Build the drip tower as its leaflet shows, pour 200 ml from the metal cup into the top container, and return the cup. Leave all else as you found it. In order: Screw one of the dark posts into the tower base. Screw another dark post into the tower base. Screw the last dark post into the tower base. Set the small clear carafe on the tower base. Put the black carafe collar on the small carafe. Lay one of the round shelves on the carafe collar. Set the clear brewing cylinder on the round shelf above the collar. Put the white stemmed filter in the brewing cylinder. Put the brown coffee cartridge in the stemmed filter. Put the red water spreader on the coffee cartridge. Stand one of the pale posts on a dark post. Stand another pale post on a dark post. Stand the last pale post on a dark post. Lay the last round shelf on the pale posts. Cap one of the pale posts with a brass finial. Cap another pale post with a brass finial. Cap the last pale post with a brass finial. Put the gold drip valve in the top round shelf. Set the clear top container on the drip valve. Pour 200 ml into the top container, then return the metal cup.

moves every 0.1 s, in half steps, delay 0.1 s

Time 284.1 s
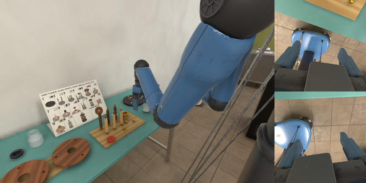C524 R591625478500600500558500582094e602581400 L506604426500600500557500582094e528570353

hold
B501500498
B504498493
B509496486
B514494478
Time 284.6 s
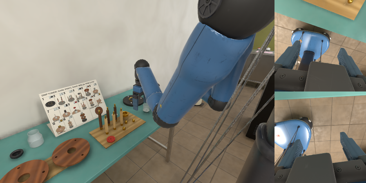C524 R593625479500600500559500580094e602581402 L507603429500600500559500581094e527570357

B518493471
B521491465
B524489459
B528487454
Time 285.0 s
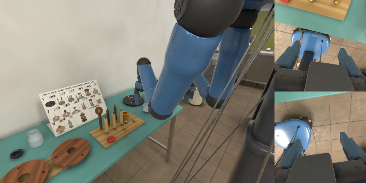C524 R602625487500600500568500574094e603581408 L511604446500600500567500574094e524570371

B531486449
B533484445
B535483441
B536483439
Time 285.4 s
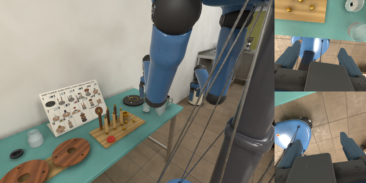C524 R618625497500600500579500561094e606581419 L522604472500600500579500562094e521570396

B537482437
B538481436
B538482435
B538482436
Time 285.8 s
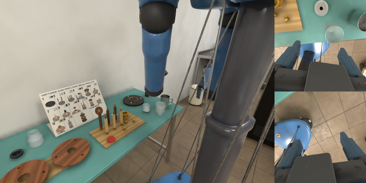C524 R639625504500600500589500545094e612581430 L540604499500600500589500545094e524570424

B537482438
B536483440
B534485443
B531485447
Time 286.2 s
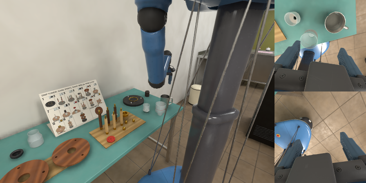C524 R659625508500600500596500527094e619581440 L561604521500600500596500528094e532570450

B528486451
B526488457
B523490462
B519492468
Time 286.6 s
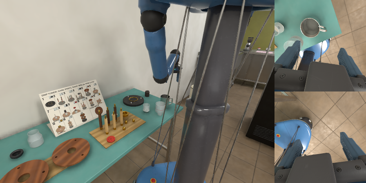C524 R675625508500600500599500514094e626581446 L579604534500600500599500514094e541570468

B515494475
B511496482
B507497489
R499498497
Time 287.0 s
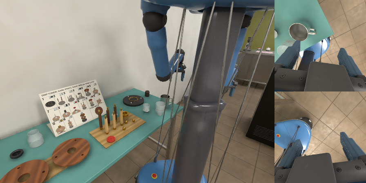C524 R682625507500600500600500508094e629581449 L587604539500600500600500508094e545570475

L499498497
hold
hold
hold
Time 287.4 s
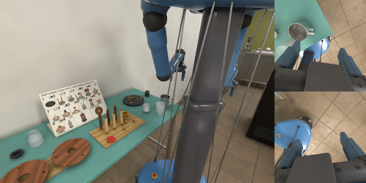C524 R682625507500600500600500508094e629581449 L587604539500600500600500508094e545570476

hold
L480508492500494500460
L456516482500488500460
L432524472502482501460
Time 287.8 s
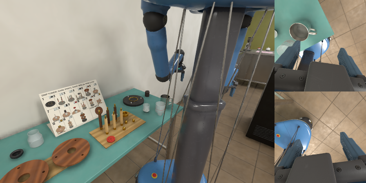C524 R682625507500600500600500508094e629581449 L583606537500600500599500513094e542572473

L417526466502478501500
L404528465502478501460
L400526465502478501468
L398524464502478501500
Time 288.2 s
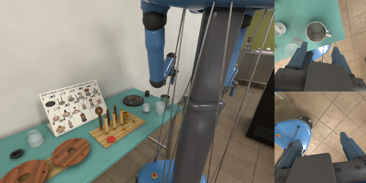C524 R681625507500600500600500508094e629581449 L563611529500600502596499529047e531578460

L395522465499478502500
L395518467499480502500
L395518467501480503500
L394518469501480503500
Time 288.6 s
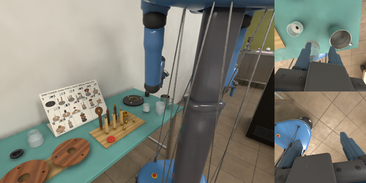C524 R682625507500600500600500508094e629581449 L540616522500600502590499544044e523581446

L394516469499482502500
L393514471499482502500
L394514474501482503500
L392514473501482503500
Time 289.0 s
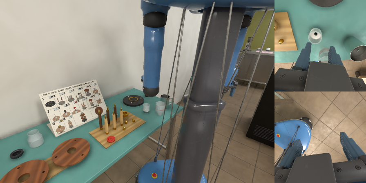C524 R682625507500600500600500508094e629581449 L516619515499600502583499556044e522581436

L392512473501482503500
L391510475499482502500
L391508475499482502500
L391506470499480502500
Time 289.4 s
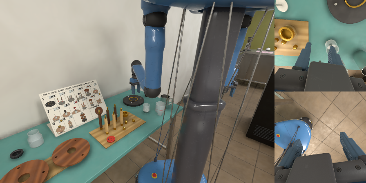C524 R682625507500600500600500508094e629581449 L493621508499600502574499568044e523581435

L394502463499480502500
L401496451499480502500
L409490438499480502500
L418486427499480502500
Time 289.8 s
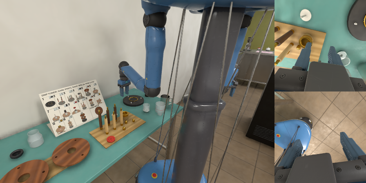C524 R682625507500600500600500508094e629581449 L471621497499600502562499578044e523581437

L425484419497478501500
L432484413497478501500
L433484410498480499500
L437486407498480499500
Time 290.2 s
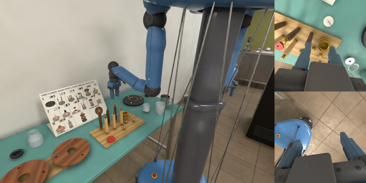C524 R682625507500600500600500508094e629581449 L456618478499600501549499587044e523581438

L439488408497478501500
L442496409497476501500
L445504412498476499500
L454514423498478499500
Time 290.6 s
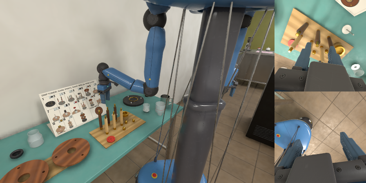C524 R682625507500600500600500508094e629581449 L444617458499600501533499594044e519581440

L462522439498480499500
L477528462498484499500
L488530482498490499500
L496518494
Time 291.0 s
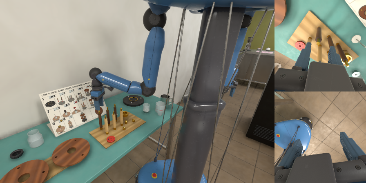C524 R682625507500600500600500508094e629581449 L439623449501600501521499598044e516581440

L498504499499498502500
hold
hold
L498518499
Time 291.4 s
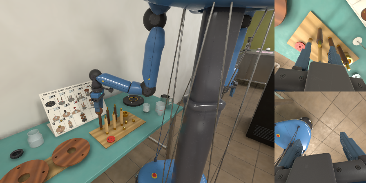C524 R682625507500600500600500508094e629581449 L439623448500600500520500598044e517581440

L496540498
L498554499
L498560499
L500558500
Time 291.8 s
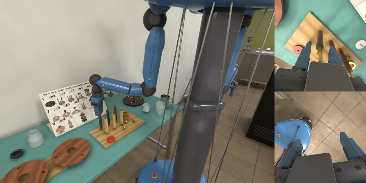C524 R682625507500600500600500508094e629581449 L438634448500600500520500598044e517581440

L500548500500500500500
L500536500
L500524500
L500512500
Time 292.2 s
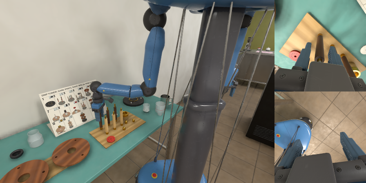C524 R682625507500600500600500508094e629581449 L438643448500600500520500598044e517581440

hold
hold
L501498498500500500460
L501500498500500500460
L500500500500500500460
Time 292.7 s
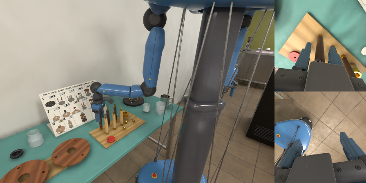C524 R682625507500600500600500508094e629581449 L438643448500600500520500598044e517581440

hold
L500500500500500500460
hold
hold
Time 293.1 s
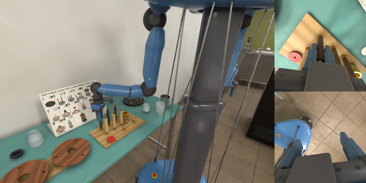C524 R682625507500600500600500508094e629581449 L438643448500600500520500598019e517581440

hold
L500496500
L500476500
L500454500
L500434500
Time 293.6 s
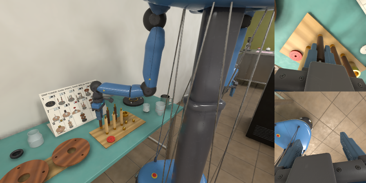C524 R681625507500600500600500508094e629581449 L438638448500600500520500598019e518581440

L500422506501500503500
L498424525501500507500
L500436548502500512500
L501446570503502514500
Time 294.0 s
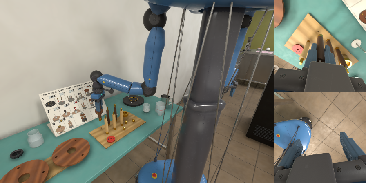C524 R682625507500600500600500508094e629581449 L438622454494600501520500598019e518581440

L503452588505502515500
L505458597504502512500
L510466602504500510500
L514472603504500510500
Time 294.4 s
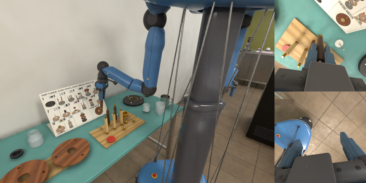C524 R682625507500600500600500508094e629581449 L439613474484599503521501598019e517581441

L521478602503502508500
L530484601502502505500
L537492600502502505500
L542500597
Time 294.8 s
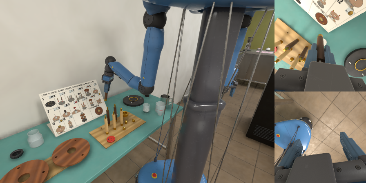C524 R682625507500600500600500508094e629581449 L445609497479598504522501598019e514580446

L545506596
L545510594
L545514594501502498500
L546516597502502496500
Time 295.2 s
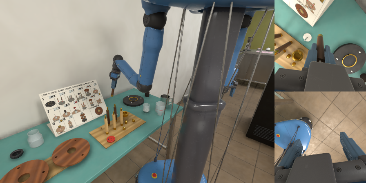C524 R682625507500600500600500508094e629581449 L455612518479598504523501597019e512579453

L546518599500500494500
L545518596499500493500
L543520596499502491500
L542520597500502489500
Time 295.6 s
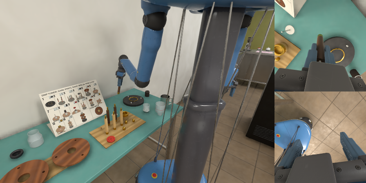C524 R682625507500600500600500508094e629581449 L465616539484599503523501597019e508576467

L541520595498500488500
L540522592498500488500
L539522588498502488500
L533520577498502488500
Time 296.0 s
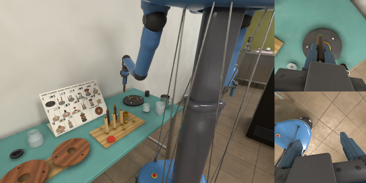C524 R682625507500600500600500508094e629581449 L474621560492600501524501597019e506568484

L527520561498500488500
L519520543500500489500
L511516526501500492500
L504510512
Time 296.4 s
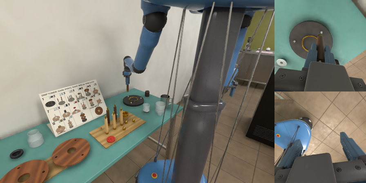C524 R682625507500600500600500508094e629581449 L478625570499600500524500597019e504561494

hold
hold
L500498500
L500500500
L500514500
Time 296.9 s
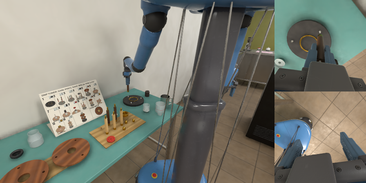C524 R682625507500600500600500508094e629581449 L479626570500600500524500597019e503560494

L499528497
L499534497
L501534498
L500530500
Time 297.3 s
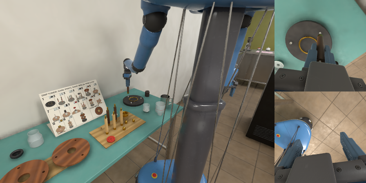C524 R682625507500600500600500508094e629581449 L478632570500600500524500597019e503560495

L500524500
L500518500
L501514498
L500512500
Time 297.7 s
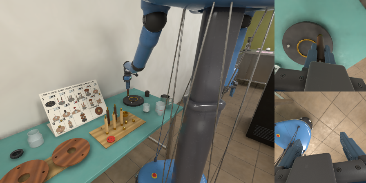C524 R682625507500600500600500508094e629581449 L478637570500600500524500597019e503559496

L500510500
L500506500
hold
hold
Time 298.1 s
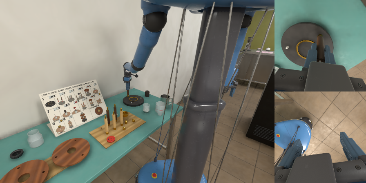C524 R682625507500600500600500508094e629581449 L478639570500600500524500597019e502558497

hold
L500504500500548500500
L500504500500594500500
L500504500500608500500
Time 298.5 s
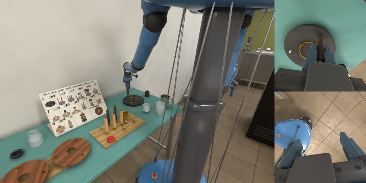C524 R682625507500600500600500508094e629581449 L478639570500600500556500583019e502558497

L500504500500610500500
L500504500500610500500
L500504500500610500500
L499504502500610500500
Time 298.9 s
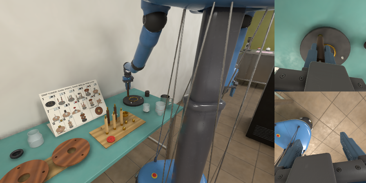C524 R682625507500600500600500508094e629581449 L478639570500600500599500515019e502558497

L501504503500612500500
L501504503500612500500
L501504503500610500500
L501504503500610500500
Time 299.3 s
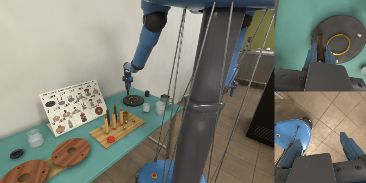C524 R682625507500600500600500508094e629581449 L479639570500600500578500437019e502557498

L501504503500612500500
L502504501500612500500
L501504503500604500514
L501504503500564500510
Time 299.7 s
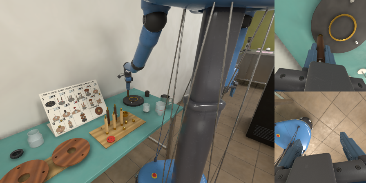C524 R682625507500600500600500508094e629581449 L479639570500600500507500400019e502557497

hold
L501504503500504500500
hold
hold
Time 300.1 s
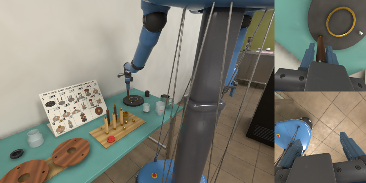C524 R682625507500600500600500508094e629581449 L479639571500600500497500400029e502557498

L499500497502492501500
L499500497502456501500
L501500498500416500500
L500498500500398500500
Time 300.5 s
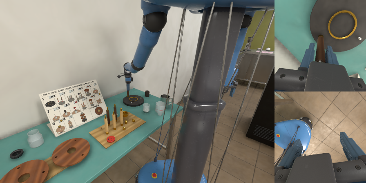C524 R682625507500600500600500508094e629581449 L479639570500600500530500405029e503558497

L500500500500396500500
L500500500500394500500
L500500500500394500500
L501498498500396500500
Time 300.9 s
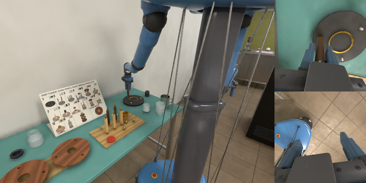C524 R682625507500600500600500508094e629581449 L479639570500600500590500455029e503558497

L501498498500394500500
L500500500500394500500
L500500500500394500500
L500500500501394498500
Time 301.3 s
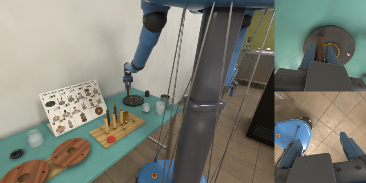C524 R682625507500600500600500508094e629581449 L479639570500600500594501534029e503558497

L500500500501394498500
L498500499500394500500
L500498500500394500500
L501498498500396500500
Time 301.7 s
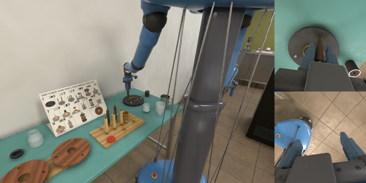C524 R682625507500600500600500508094e629581449 L479639570500600500540500592029e502557497

L501500498500396500500
L500500500500394500500
L500500500500394500500
L500500500500394500500
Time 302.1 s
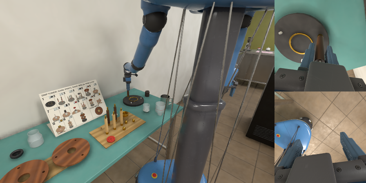C524 R682625507500600500600500508094e629581449 L479639570500600500462500593029e502558497

L500500500500394500500
L500498500500396500500
L500498500500396500500
L500500500500394500500
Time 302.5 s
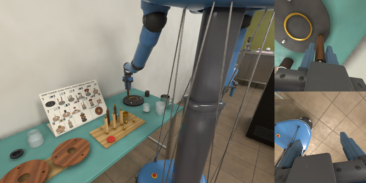C524 R682625507500600500600500508094e629581449 L479639570500600500407500537029e502558497

L500500500500402500500
L498500499500438500500
hold
hold
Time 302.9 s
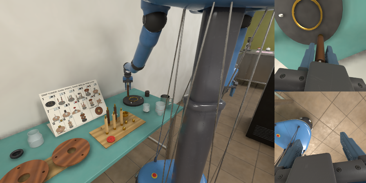C524 R682625507500600500600500508094e629581449 L478640570501600500401501490029e502557497

L501498498500500500471
hold
hold
L500500500
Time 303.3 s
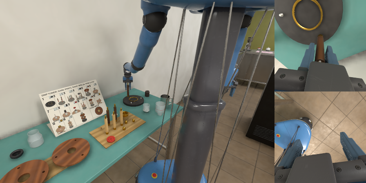C524 R682625507500600500600500508094e629581449 L479639570501600500401501490029e502558497

hold
hold
L502500501500508500500
L502500501500546500500
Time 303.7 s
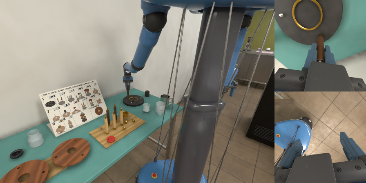C524 R682625507500600500600500508094e629581449 L479639570500600500400500492019e502558497

L500500500500588500500
L500500500500606500500
L500500500500608500500
L500500500500610500500
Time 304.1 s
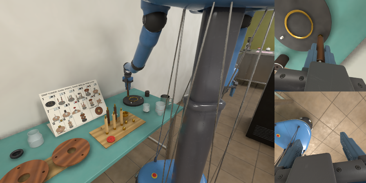C524 R682625507500600500600500508094e629581449 L479639570500600500421500561019e502558497

L502500501500610500500
L502500501500610500500
L502500501500610500500
L500500500500610500500
